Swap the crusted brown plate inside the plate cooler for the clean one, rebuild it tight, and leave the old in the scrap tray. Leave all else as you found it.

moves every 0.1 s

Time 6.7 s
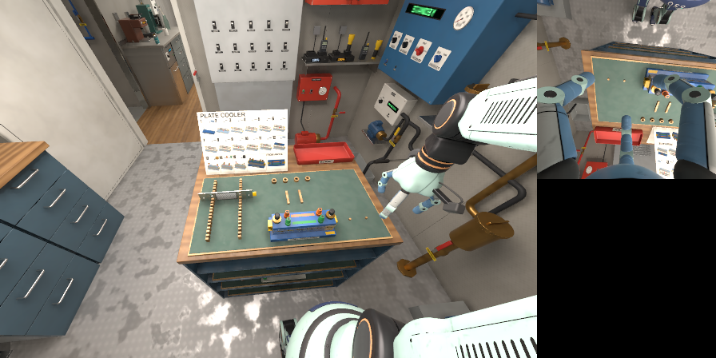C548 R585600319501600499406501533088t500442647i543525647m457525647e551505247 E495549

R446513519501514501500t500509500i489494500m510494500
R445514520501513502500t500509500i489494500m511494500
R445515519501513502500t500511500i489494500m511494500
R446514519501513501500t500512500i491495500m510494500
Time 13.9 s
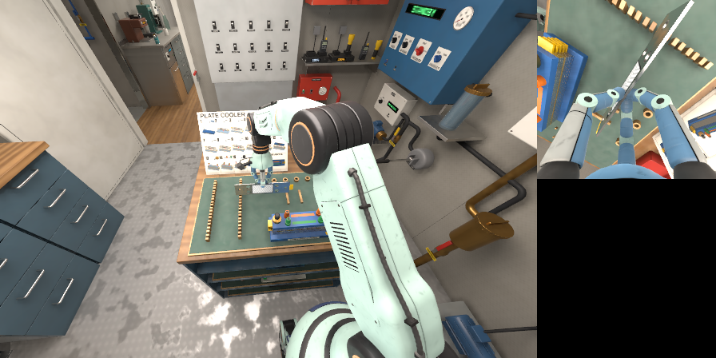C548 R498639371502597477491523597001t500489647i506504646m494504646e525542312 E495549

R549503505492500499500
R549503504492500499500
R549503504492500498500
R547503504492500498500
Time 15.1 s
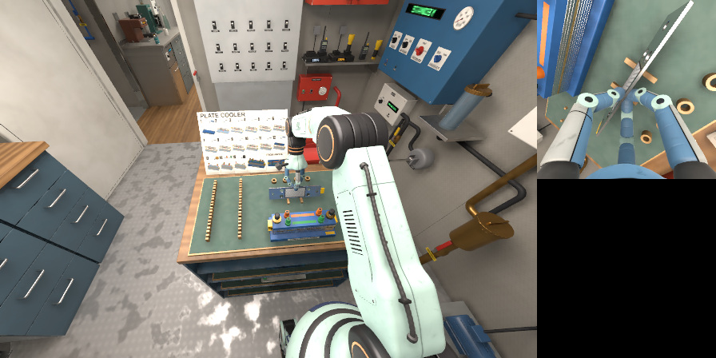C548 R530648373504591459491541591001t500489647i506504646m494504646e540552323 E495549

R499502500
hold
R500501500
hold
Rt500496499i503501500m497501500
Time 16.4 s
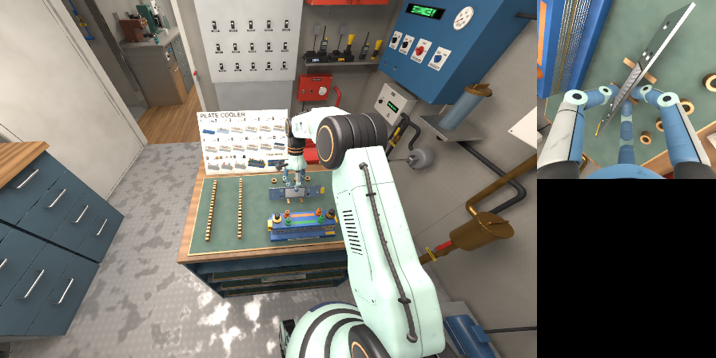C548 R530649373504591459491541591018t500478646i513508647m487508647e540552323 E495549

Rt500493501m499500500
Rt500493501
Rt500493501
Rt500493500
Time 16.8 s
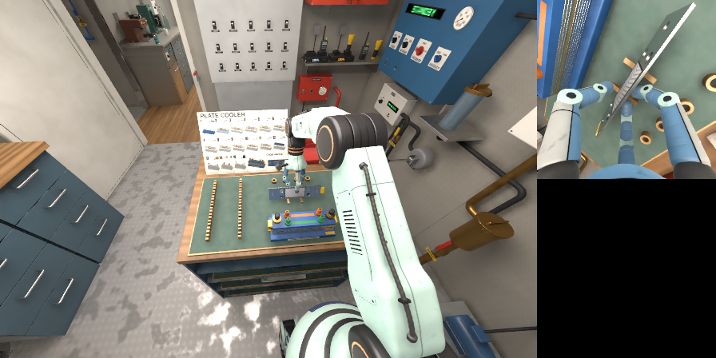C548 R530649373504591459491541591024t500470647i513508647m487508647e540552323 E495549

R500501501t500494500
R499503505t500494500
R499506509t500493500
R499509510t500493500
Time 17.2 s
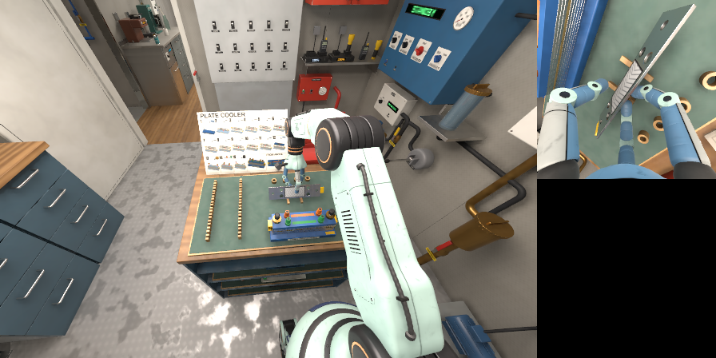C548 R530650376504591459491541591031t500461647i513508647m487508647e540555325 E495549

R499511510t500493500
R499512509t500493499
R500513508t500494499
R500513507
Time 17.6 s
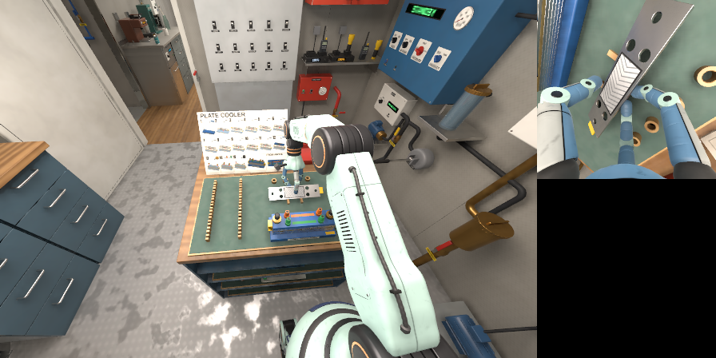C548 R529655380504591459491541591037t500452647i513508647m486508647e539561328 E495549

R500513506
R499509505
R499505505
R499502505
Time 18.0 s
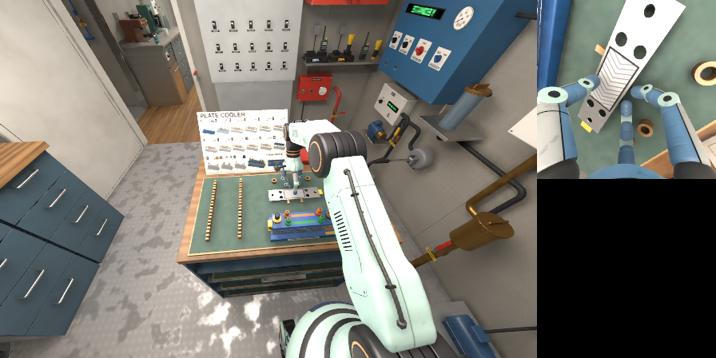C548 R529659382504591459491541591038t500451646i514508647m486508647e539566330 E495549

R500500506
R500494506501500500500t500501500
R500488505504500501500
R500485501510500501500
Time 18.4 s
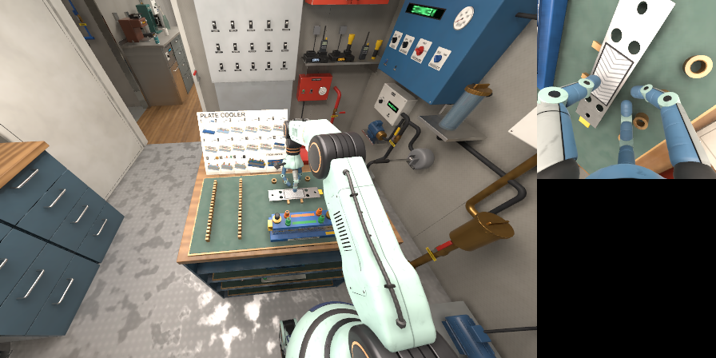C548 R529657384504592462491539592037t500451646i514508647m486508647e539566329 E495549

R500484498515500501500
R500482497517500502500
R500483497518500502500
R500484497517500502500
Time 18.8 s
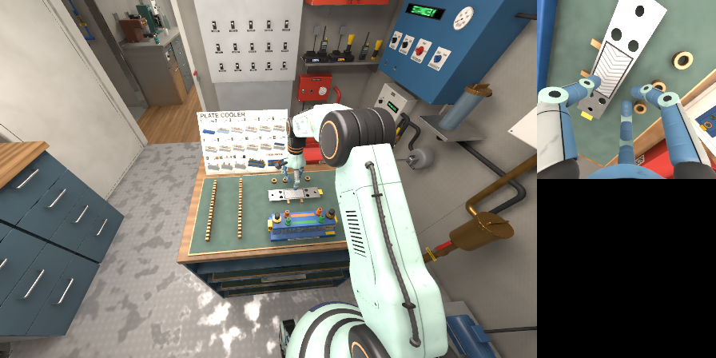C548 R529650384502599485491515598037t500451646i514508647m486508647e540546319 E495549

R499486496515500502500
R500491498509500501500
R500496499504500500500
R500500501
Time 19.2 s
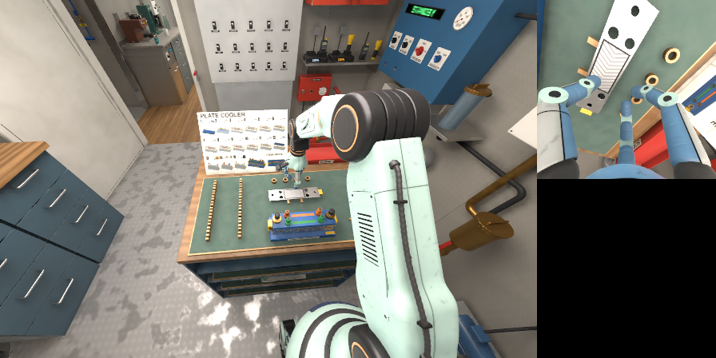C548 R529646384500600500491500600037t500451646i514508647m486508647e541537312 E495549

hold
hold
hold
R500485500t500512500i509505500m491505500
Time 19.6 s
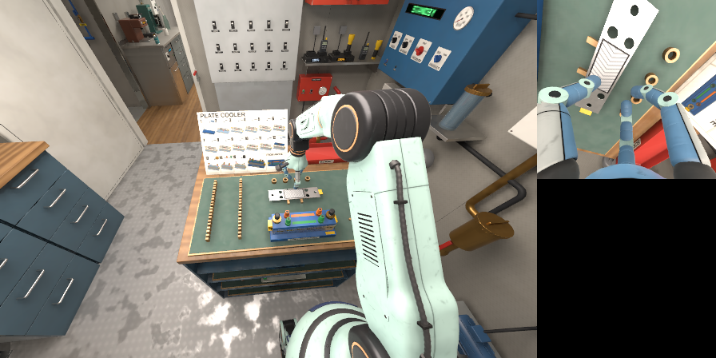C548 R529646384500600500491500600037t500451646i514508647m486508647e541537312 E495549

R500470499
R499464497t500512500
R498465494t500512500
R494471486t500503500i500500499m500500499
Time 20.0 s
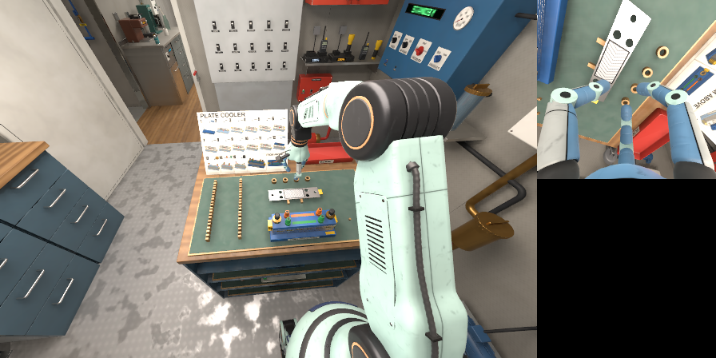C548 R529632382500600501491499600040t500467646i522513647m478513647e542530306 E495549

R491479476t500502499i495497498m505497498
R487489465t500505500i501500500m499501500
R484496457t500505499i496498499m504498499
R482499454t500509498i491495496m509495496
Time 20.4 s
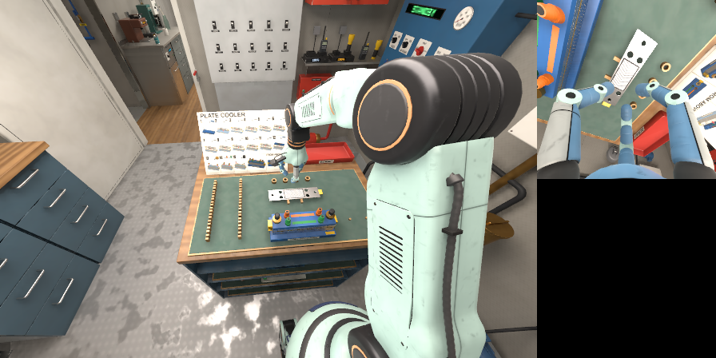C548 R524627370500600501491499600034t500471646i520512646m480512646e541521295 E495549

R482499453t500502501i502501501m498501501
R482499452
R482499452
R482500452t500499500
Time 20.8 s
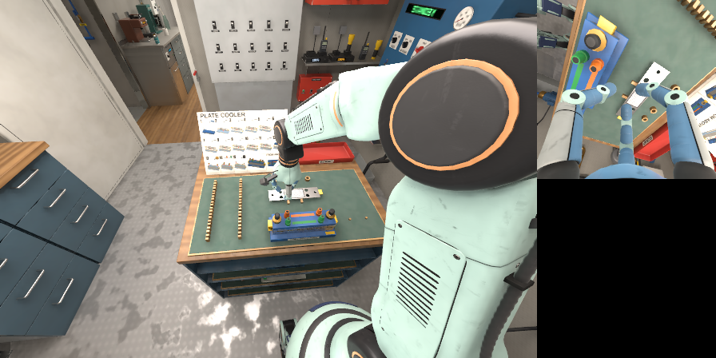C548 R516626350501600501491499600032t500475647i520512646m480512646e540514281 E495549

R483500454
R487501464i501501500
R491503476
R495503489
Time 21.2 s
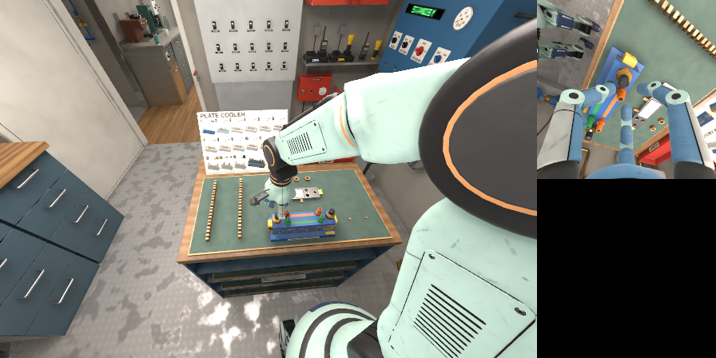C548 R510627331501600501491499600035t500474647i522513647m478513647e541510272 E495549

R499501497499500501500
hold
hold
hold
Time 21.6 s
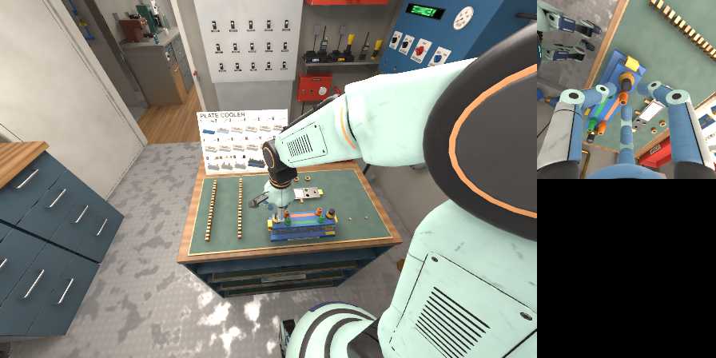C548 R509627330500600500491500600035t500474647i523513647m478513647e541510271 E495549

hold
hold
R499510500
R498519499499500500500
R499519499
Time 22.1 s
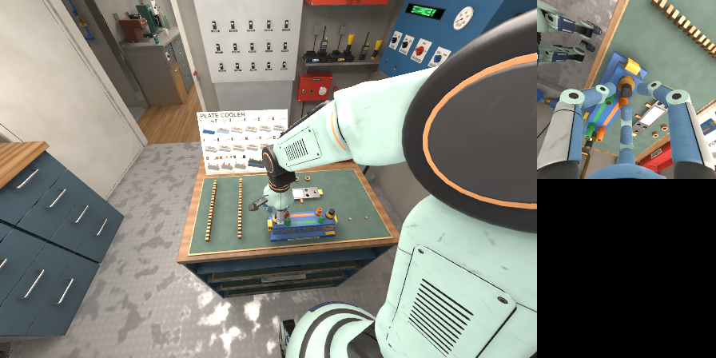C548 R509633330500600499491501600035t500474647i523513647m478513647e539511274 E495549

R500514500
R500507499
hold
R500500500
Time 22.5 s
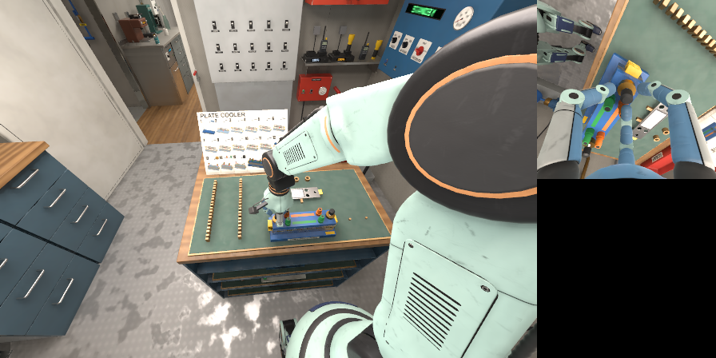C548 R509635330500600499491501600035t500474647i523513647m478513647e538512276 E495549

hold
Rt500505500i495497500m505497500
hold
Rt500505500m505497500
Rt500505500i495497500m505497500
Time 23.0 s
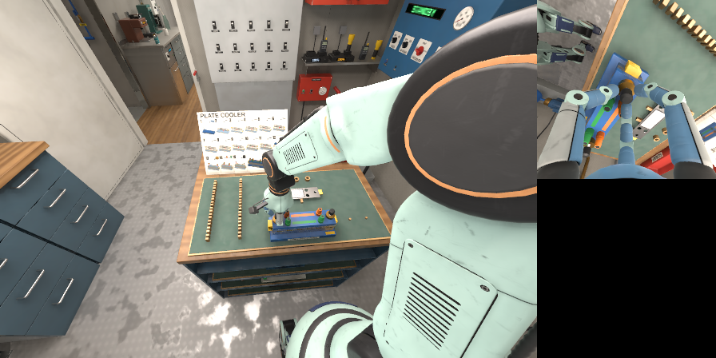C548 R509635330500600499491501600024t500479647i518510647m483510647e538512276 E495549

Rt500505500i495497500m505497500
Rt500505500i495497500m505497500
Rt500505500i495497500m505497500
Rt500501500i497498500m501500499
Rt500505497i493496496m508496495
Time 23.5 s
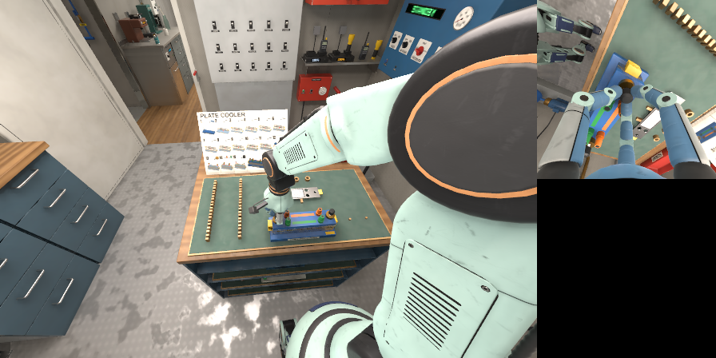C548 R509635330500600499491501600016t500484647i514508648m486508648e538512276 E495549

Rt500509495i488493492m513492492
hold
hold
R500495500
R500489500
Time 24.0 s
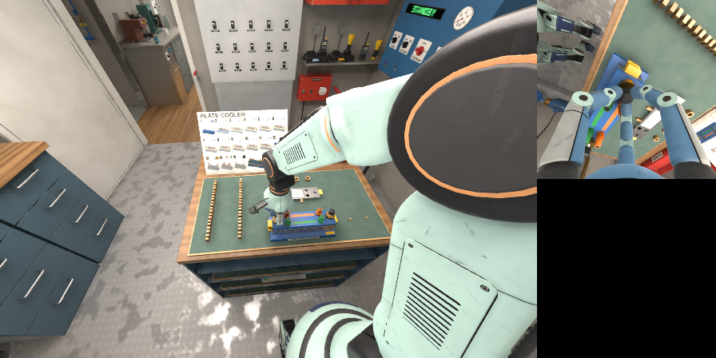C548 R509635330500600499491501600014t500485646i512507646m487507647e538512276 E495549

R500486500t500509496i488493494m513492493
R499487501i489494494m512493493
R492489507
R484491516
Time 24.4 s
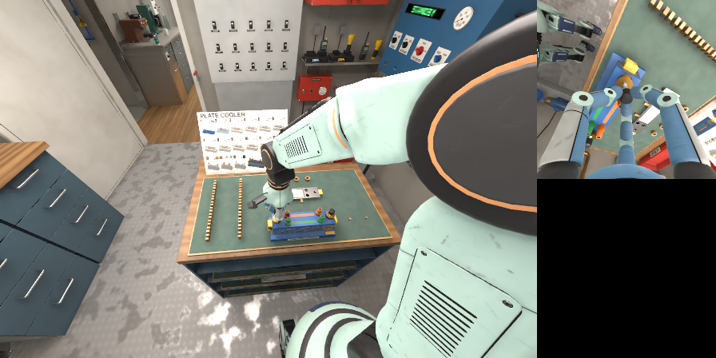C548 R508629332500600499491501600013t500485646i512507646m487507646e539511274 E495549

R475496526
R468499533
R465503536i488493493m513493493
R467506534t500511495i487492492m514492492
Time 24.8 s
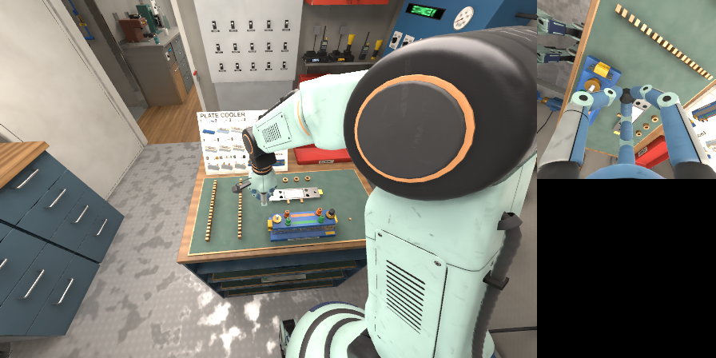C548 R495628345500600499491501600013t500485646i513507646m487507646e532517284 E495549

R475514525t500512494i485491491m516491491
R484523516m516490491
R491533508
R497539503
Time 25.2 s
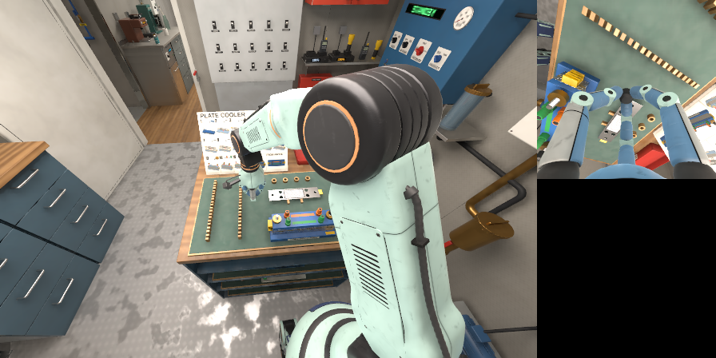C548 R487638353500600499491501600013t500485646i512507646m487507646e524525294 E495549

R500543501
R500542500
R500536499
R500528499
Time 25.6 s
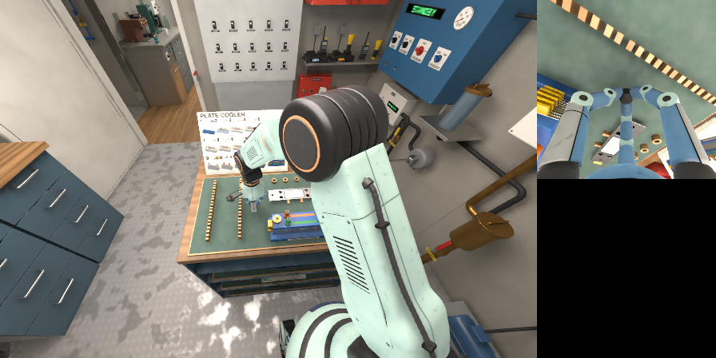C548 R487655353500600499491501600013t500485646i512507646m487507647e520533301 E495549

R500517500t500511495i487493493m514491492
R501509500t500509496i489494495m511493494
R501505500
R500504499i489494494
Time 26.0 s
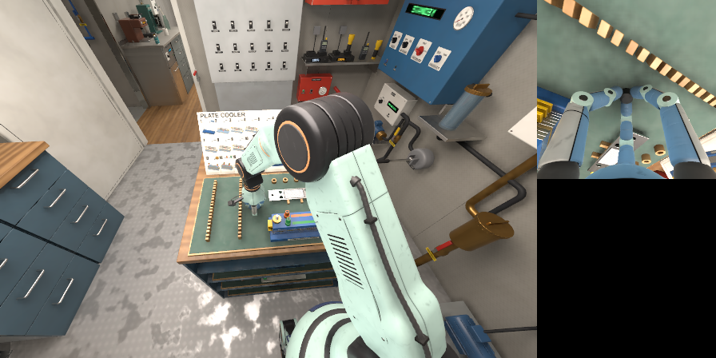C548 R487660353500600499491501600013t500485646i513507647m487507647e519536303 E495549

hold
Rt500508496
R500501500t500507497i490494495m511495495
Ri489493494m512495494
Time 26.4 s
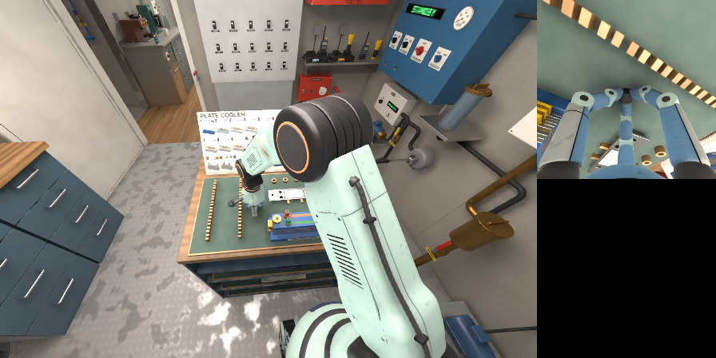C548 R487661353500600499491501600010t500486646i511507646m489505646e519536303 E495549

Rt500505498i492495496m508496496
Rt500502499i497498499m503498499
Rt500500499i500500499m499500500
Rt500498499i502501499m498502499
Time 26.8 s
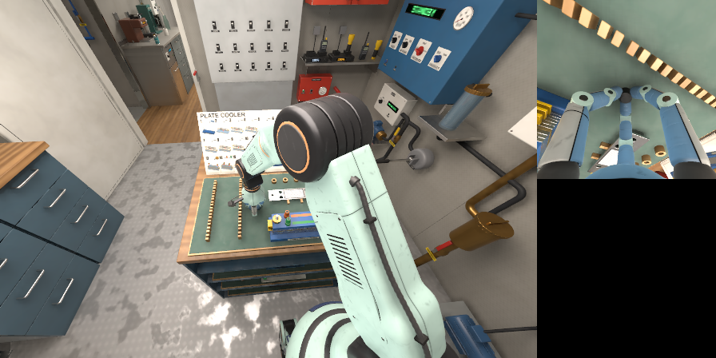C548 R487661353500600499491501600012t500485646i512507646m488505646e519536303 E495549

Rt500496499i503502499m496503499
Rt500489500i509506500m490507500
Rt500488501i511507501m489508501
Rt500489501i511506501
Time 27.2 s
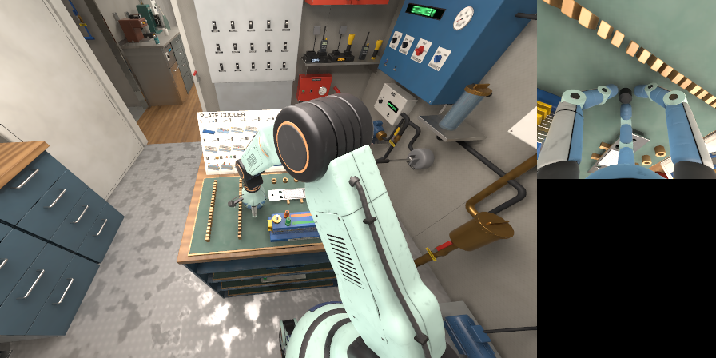C548 R487661353500600499491501600031t500475646i520512646m480511646e519536303 E495549

Rt500492501i508504501m494504501
Rt500496501i504502501m497502501
Rt500506499i493496498m506497498
Rt500512497i486492495m513492495
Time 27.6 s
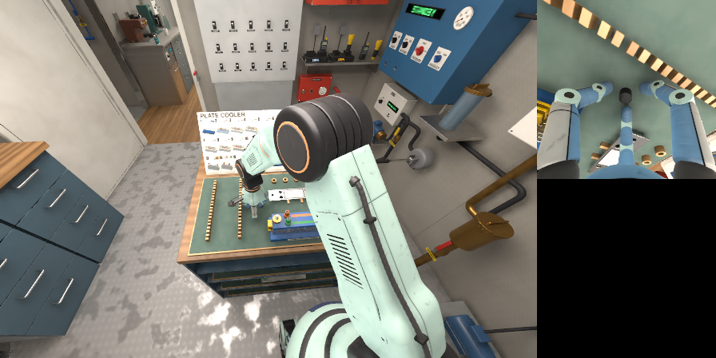C548 R487661353500600499491501600041t500470646i524514646m477514646e519536303 E495549

Rt500515495i482490493m517490493
R500498501t500511496
R500485500t500494503i509505505m490506505
R500471500t500491504i513507506m486508506
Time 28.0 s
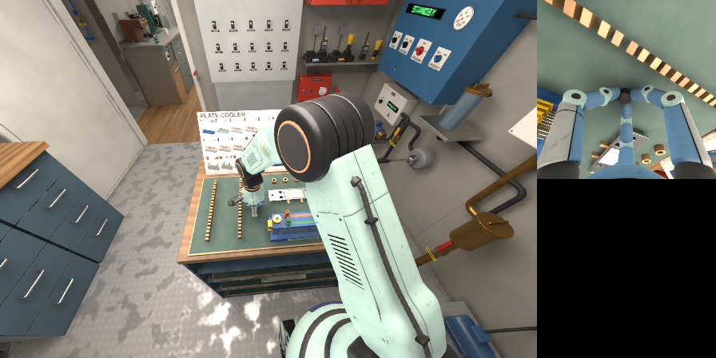C548 R487659353500600499491501600017t500480644i513508643m487507643e519534302 E495549

R500462500t500491504i513507505m486508505
R500458500t500497501i505503501m495503501
R500458500i500500499m501500500
R501459500t500501499
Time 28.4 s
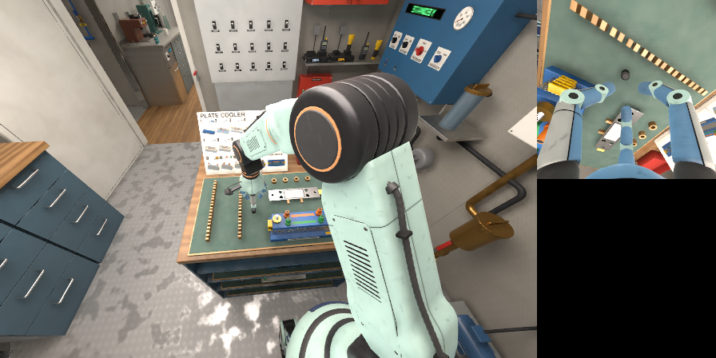C548 R487643353500600500491500600040t500473647i524514647m475514647e524526295 E495549

R506464499i499499500
R513471497t500501500
R526480494
R537489491
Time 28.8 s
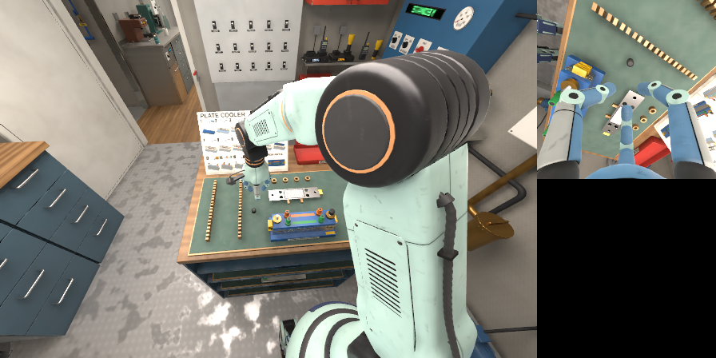C548 R491629352500600500491500600036t500474647i523513647m477513647e530520288 E495549

R545495489
R548498488
R549499488
R549500488
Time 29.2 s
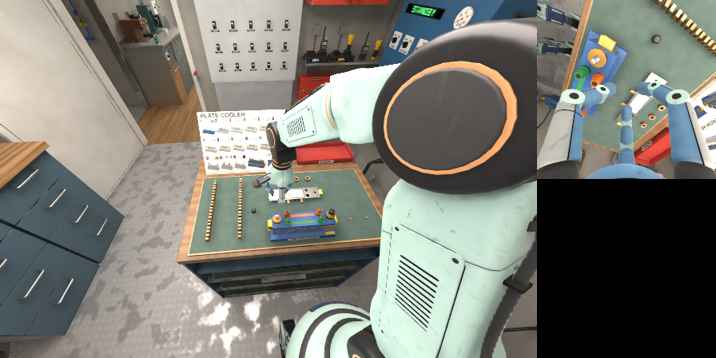C548 R513627346499600500491500600036t500474647i523513647m477513647e540514281 E495549

R550500487
R550500487
R550500487
R549500488
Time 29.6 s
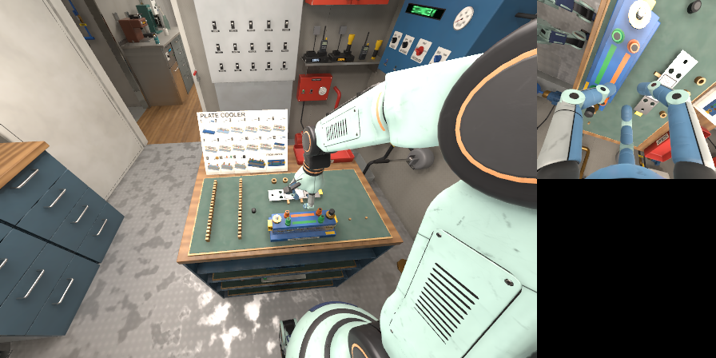C548 R535627340499600500491500600036t500474647i523513647m477513647e548510274 E495549

R549500488
R547500488
R538502491
R525503494
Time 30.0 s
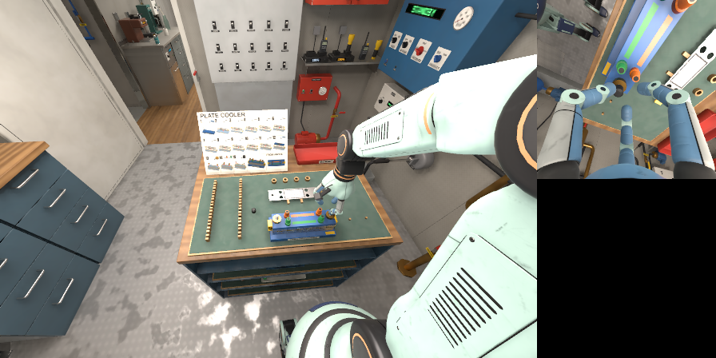C548 R554627335498600500491500600036t500474647i523513647m477513647e553509270 E495549

R512502498
R504501499
hold
R500500500500500499500
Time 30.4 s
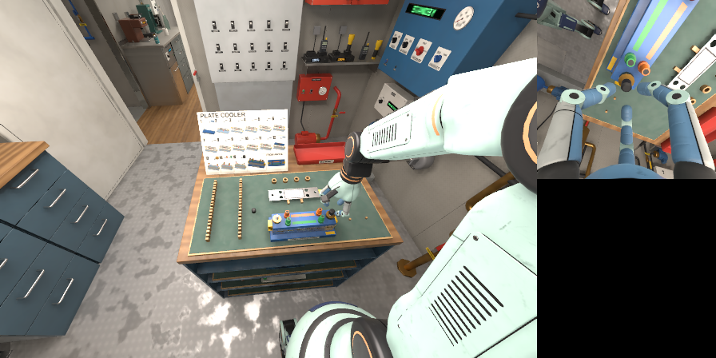C548 R558628334499600499491501600036t500474647i523513647m477513647e554509270 E495549

hold
hold
hold
R499510500
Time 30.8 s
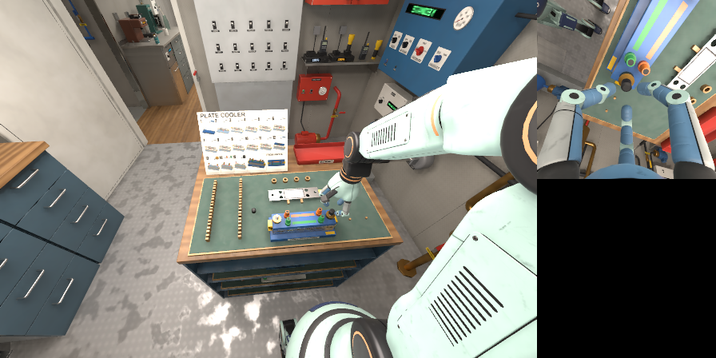C548 R558628335500600500491500600036t500474647i523513647m477513647e554509270 E495549

R498519499
R499518500
R500513500
R500507499
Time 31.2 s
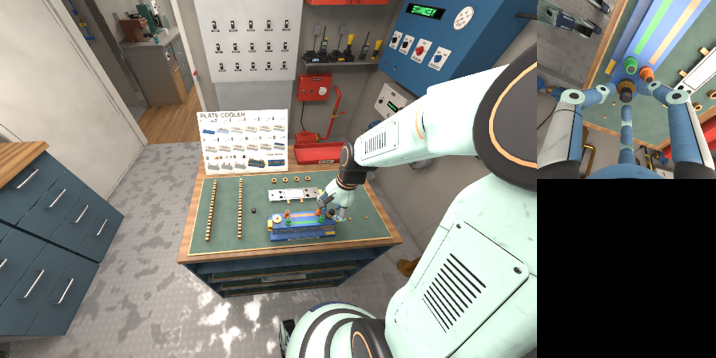C548 R557635334500600499491501600036t500474647i522513647m477513647e554510275 E495549

hold
hold
Rt500505500i496497500m505497500
hold
Rt500505500i496497500m505497500
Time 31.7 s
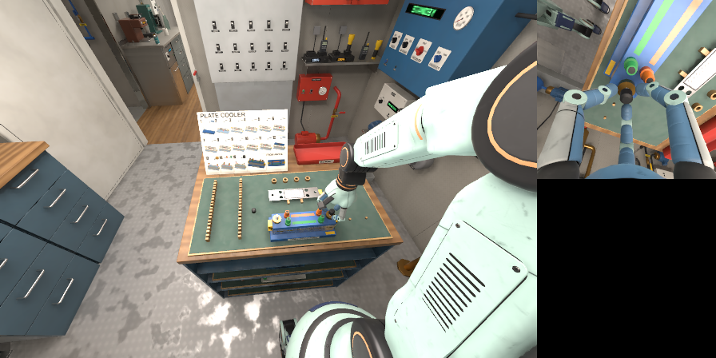C548 R557635334500600499491501600029t500478647i520511647m481512647e554511275 E495549

Rt500505500i495497500m505497500
Rt500505500i495498500m505497500
Rt500505500i495498500m505497500
Rt500505500i495497500m505497500
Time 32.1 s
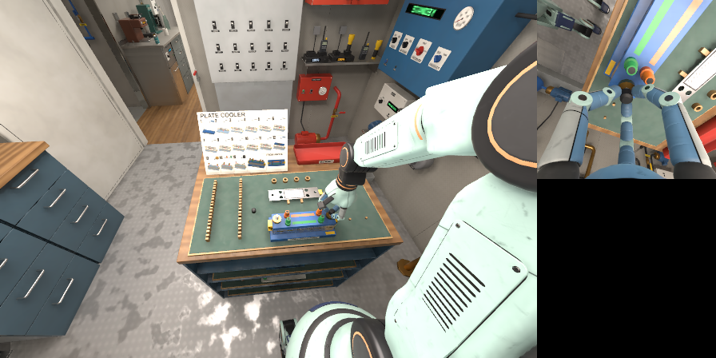C548 R557635334500600499491501600017t500483647i514509647m486509647e554511275 E495549

Rt500501500i495497500m501499499
Rt500504498i495497497m506496497
Rt500509495i490494493m512493493
Rt500511494i489493492m514492492
Rt500510495
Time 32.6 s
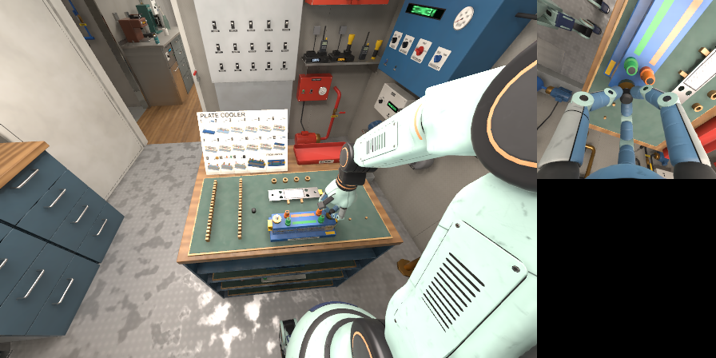C548 R557636334500600499491501600014t500485646i513508646m487508647e554511275 E495549

Rt500509496m512492493
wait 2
R500494500
R500489500
R500486500t500510495i489493494m513492493
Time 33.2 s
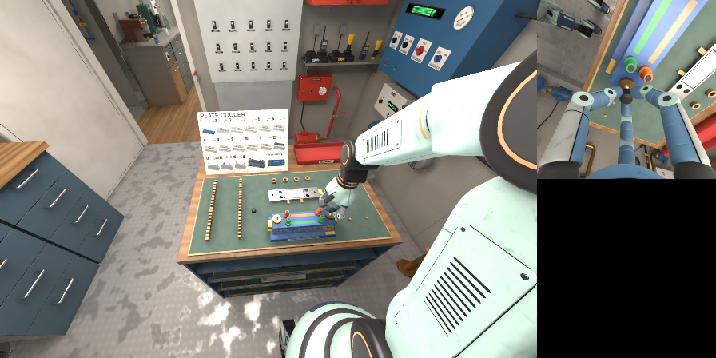C548 R557632334500600500491500600013t500485647i513507646m487507647e554510273 E495549

R501487502i489494494
R506489509
R512492518
R521496531
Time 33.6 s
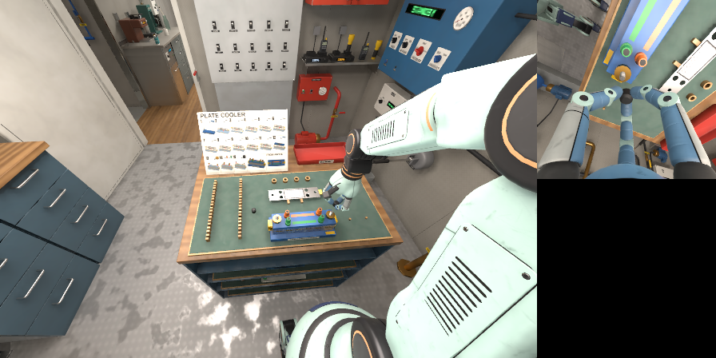C548 R561628340500600499491501600013t500485646i512507646m487508647e554510273 E495549

R527499540
R529502542
R526506538t500512494i487492493m515491491
R520514529t500513494i485491492m517490490
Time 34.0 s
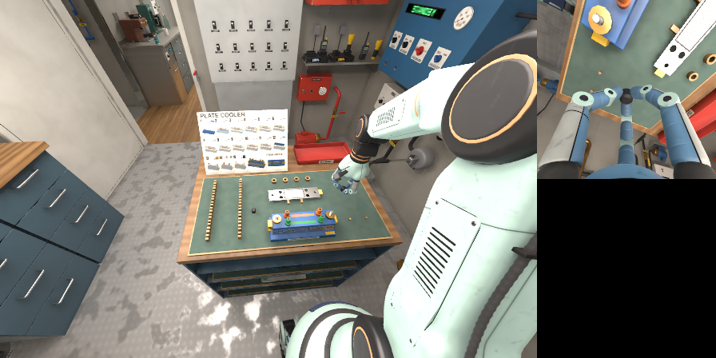C548 R571629355499600499491501600013t500485646i512507646m487508647e559516287 E495549

R513523519
R507533510i485491491
R502540504
R500542501
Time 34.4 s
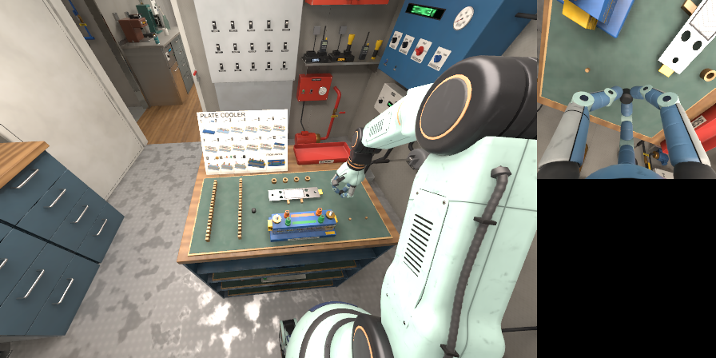C548 R575645361500600499491501600013t500485646i512507646m488508647e562523298 E495549

R500542499
R500536499
R500529500
R500517500
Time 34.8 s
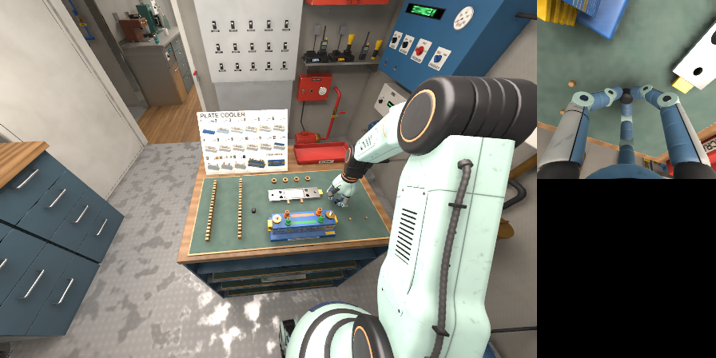C548 R575659361500600499491501600013t500485646i512507646m488508647e564531306 E495549

R500508499
R499505499
R500504500
R500502500
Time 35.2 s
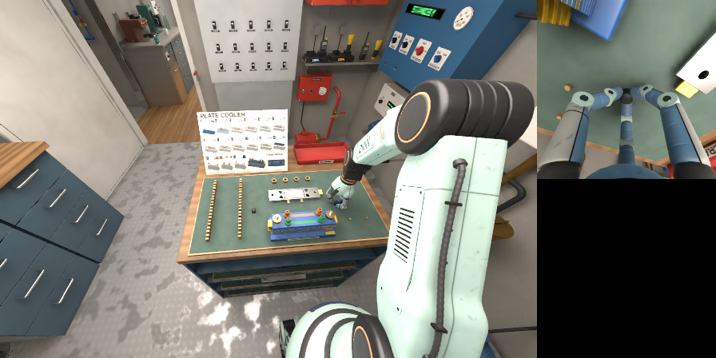C548 R575661361500600499491501600013t500485646i513507646m488507646e564532308 E495549

R500502500
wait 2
Rt500507497i492495496m508495496
Rt500499500i499500500m501500500
Rt500498500i502501500m498501500
Rt500496500i503502500m496502500
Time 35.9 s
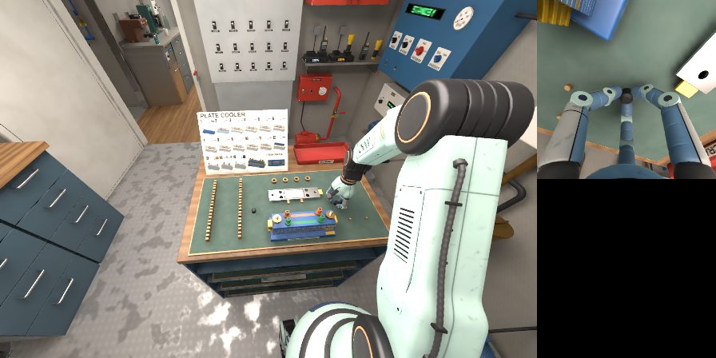C548 R575661361500600500491500600016t500483646i514508646m487508647e564532308 E495549

Rt500490500i509505500m490506500
Rt500488500i510506500m489506500
Rt500488500i511506500m489506500
Rt500492500i508505500m492504500
